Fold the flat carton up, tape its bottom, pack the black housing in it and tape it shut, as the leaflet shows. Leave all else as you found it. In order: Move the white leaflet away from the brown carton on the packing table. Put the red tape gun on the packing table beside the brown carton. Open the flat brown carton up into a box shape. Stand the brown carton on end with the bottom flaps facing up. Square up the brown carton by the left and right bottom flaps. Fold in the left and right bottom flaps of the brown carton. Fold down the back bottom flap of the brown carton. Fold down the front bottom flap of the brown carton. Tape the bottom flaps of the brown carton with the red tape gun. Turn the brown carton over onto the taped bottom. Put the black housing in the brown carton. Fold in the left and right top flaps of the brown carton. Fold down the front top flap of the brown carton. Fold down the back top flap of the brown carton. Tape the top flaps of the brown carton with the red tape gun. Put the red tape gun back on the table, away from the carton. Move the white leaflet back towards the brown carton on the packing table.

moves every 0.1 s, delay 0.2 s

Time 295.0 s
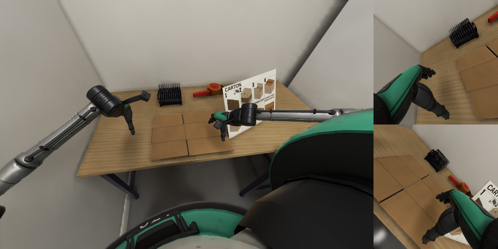C550 R543622344500600500461500592096t515488623i521606624m504606625r487607622l472604602e621539283 L446601337500600500540500408096t515512623i521394624m504394625r487393622l472396602e404569247

hold
R502498502501500496500t500506501i500494501m500494500r500494500l500496502e501515494
R501497505502498491500t500511501i500489501m500488500r500488500l500491504e498534491
R497496506502495488500t500511501i500488501m500488500r500488500
R496496507502494485500t500512500i500488500m500488500r500488500l500496502
R498496509502494483500t500506500i500498500m500498500r500494500l501495503
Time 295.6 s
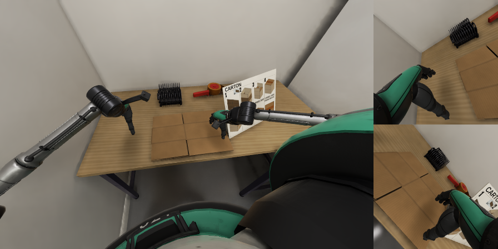C550 R543621346510599502458502591081t515498624i521594626m504595625r488595622l472596606e620550281 L446601337500600500540500408096t515512623i521394624m504394625r487393622l472396602e404569247

R498496510503494482500t500511500i500496500m500497500r500495500l501493503
R499495509503494482500t500502500i500499500m500498500r500499500l500492502
R499496509503494482500t500503500i500496500m500495500r500496500l500495501
R500496509503494482500i500496500m500495500
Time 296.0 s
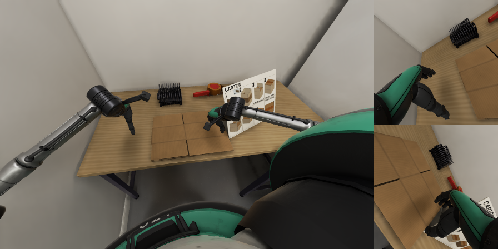C550 R543619350537592508451512587065t515508624i521588626m504589625r488588622l472587609e613562285 L446601337500600500540500408096t515512623i521394624m504394625r487393622l472396602e405569247

R499497510504494482500t500510500i500496500m500498500
R499497510504494482500t501527496i500488499m500494499
R499498509503494481500t500498500i500499500m500499500
R499498509503494481500i500503500
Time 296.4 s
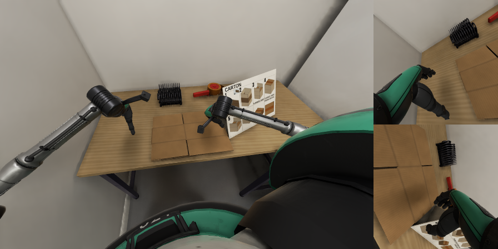C550 R544617354556581516448519583048t515520624i521581625m504585625r488585622l472587609e606569289 L446601337500600500540500408096t515512623i521394624m504394625r487393622l472396602e405569247

R499498509503494482500
R500497509503494482500
R500497508503494482500
R501498508503494482500
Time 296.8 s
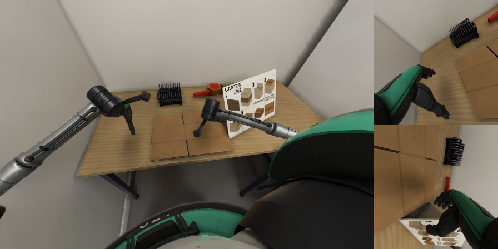C550 R544616359574563525448530580059t515510625i521584625m504584625r488585622l472587609e598573294 L446601337500600500540500408096t515512623i521394624m504394625r487393622l472396602e405569247

R501498509503494482500
R500497509503494482500
R500497509504494482500
R501497509503494482500
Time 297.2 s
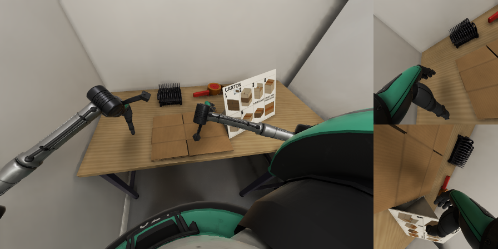C550 R545614363585541534450540577060t515509625i521584625m504585625r488585622l472587609e593575297 L446601337500600500540500408096t515512623i521394624m504394625r487393622l472396602e405569247

R501497508503494482500
R501497508503495483500
R500499505502496489500
R500499502
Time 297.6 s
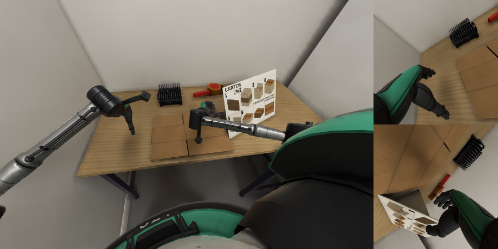C550 R546611367589514543456549575060t515509625i521584625m504585625r488585622l472587609e589576299 L446601337500600500540500408096t515512623i521394624m504394625r487393622l472396602e405569247

hold
R501500500500500500500
Rt500503500i500498500m500498500r500498500l500498500
R510501504t500505500i500492500m500492500r500492500l500492500
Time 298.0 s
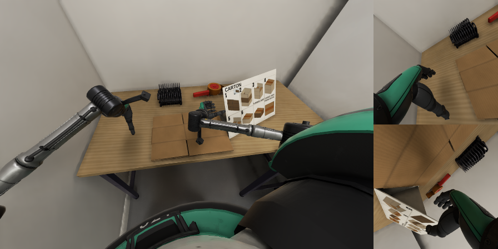C550 R546611367589512544456549575060t515509625i521584625m504585625r488585622l472587609e589576299 L446601337500600500540500408096t515512623i521394624m504394625r487393622l472396602e405569247

R521503509t500505500i500495500m500495500r500495500l500495500
R527504513t500504500i500495500m500495500r500495500l500496500
R527504514t500504500i500496500m500496500r500496500l500497500
R527503514t500504500m500496500r500496500
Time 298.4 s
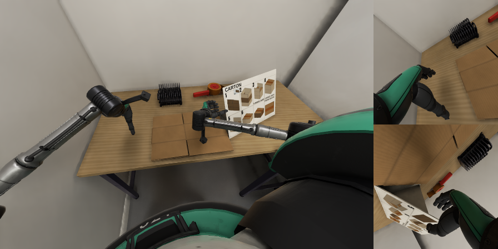C550 R554613372589512544456549575047t515515625i521577626m504578625r488578622l472580609e593573298 L446601337500600500540500408096t515512623i521394624m504394625r487393622l472396602e405569247

R525503513t500500499i500499500m500499500l500498500e514487499
R517501509t500507499i500496499m500498499
Rt500501500i500499500m500499500
Rt500504500i500498500m500498500
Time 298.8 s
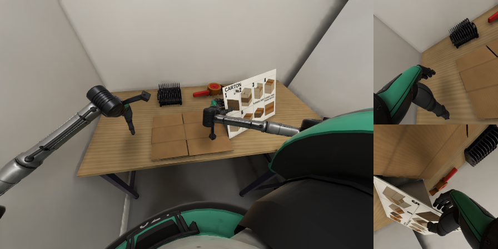C550 R562613376589512544456549575039t515520624i521573625m504574625r488575622l472577609e598569298 L446601337500600500540500408096t515512623i521394624m504394625r487393622l472396602e404569247

Rt500499500i500502500m500500501
Rt500501500i500498500m500498500r500497500l500498500
Rt500504500i500495500m500495500r500495500l500495500
Ri500496500r500495500
Ri500495500m500495500r500495500l500495500
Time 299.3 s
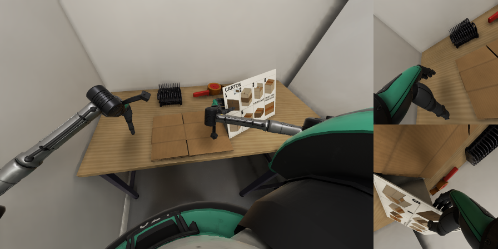C550 R562613376589512544456549575035t515521624i521571625m504571625r488572622l472575609e599569298 L446601337500600500540500408096t515512623i521394624m504394625r487393622l472396602e405569247

Rt500503500i500495500m500495500r500495500l500495500
Rt500503500m500495500r500495500l500495500
Rt500503500i500495500m500495500r500495500l500495500
Rt500503500i500495500m500495500r500495500l500495500
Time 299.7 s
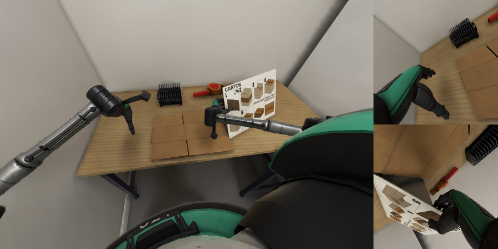C550 R562613376589512544456549575023t515526624i521565625m504564625r488565622l472568609e599569298 L446601337500600500540500408096t515512623i521394624m504394625r487393622l472396602e405569247

Rt499504500i500495500m500495500r500495500l500494500
Ri500495500m500495500r500494500l500494500
Rt500504500i500495500m500495500r500494500l500494500
Rt500504500i500495500m500495500r500494500l501494500
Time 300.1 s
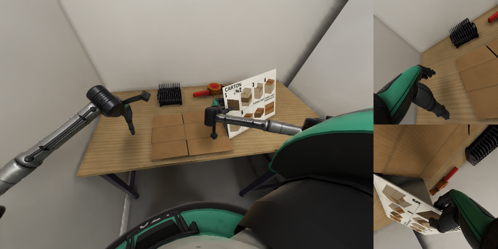C550 R562613376589512544456549575014t515530624i521559625m504558626r488559622l472561609e599569298 L446601337500600500540500408096t515512623i521394624m504394625r487393622l472396602e405569247

Rt500504500i500494500m500499500r500494500l501494500
Rt500504501i500494500
Rt500504500r500499499
Rt500505500
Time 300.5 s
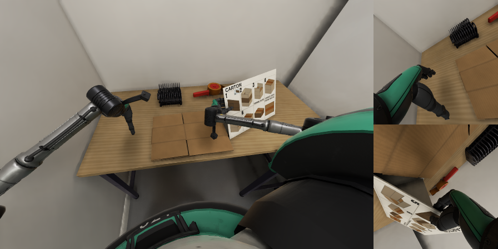C550 R562614376589512544456550575004t515535625i521552626m504556626r487552622l473554609e599569298 L446601337500600500540500408096t515512623i521394624m504394625r487393622l472396602e405569247

Rt500505500
Rt501516495i499489496m500495498r500499499l500496500
Rt504531485i498480491m500491496r501497499
Rt507543473i497473485m501488493r501495498
Rt506541474m501491495l501497499
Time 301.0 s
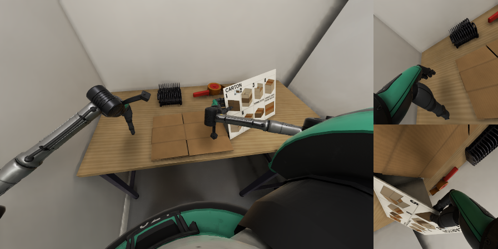C550 R562613376589512544456549575000t515538625i521551626m504553625r487553621l472552610e599569298 L446601337500600500540500408096t515512623i521394624m504394625r487393622l472396602e405569247

Rt506542474i497472485m501491496l501496498
R501501502m500491496
R503501503l502497499
R505501505
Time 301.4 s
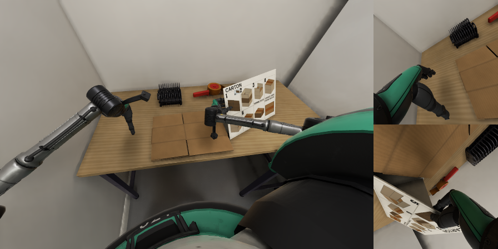C550 R562613376589512544456550575000t515539624i521550625m505551624r488551621l472550609e599569298 L446601337500600500540500408096t515512623i521394624m504394625r487393622l472396602e405569247

R506501505
R506500505
R506500504
R505500503
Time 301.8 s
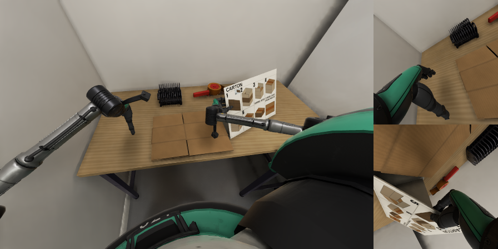C550 R564613378589512544456550575000t515539624i521550625m505551624r488551621l472550610e599568298 L446601337500600500540500408096t515512623i521394624m504394625r487393622l472396602e405569247

hold
hold
hold
R513500511
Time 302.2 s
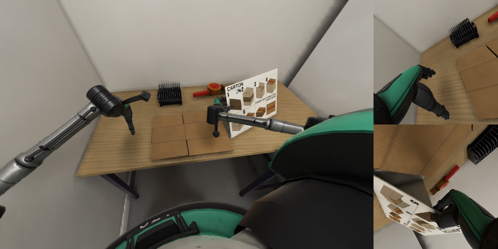C550 R565613379589512544456550575000t515539624i521550625m505551624r488551621l472550610e600568298 L446601337500600500540500408096t515512623i521394624m504394625r487393622l472396602e405569247

R525500521
R532500526l503496498
R530500525
R529500524
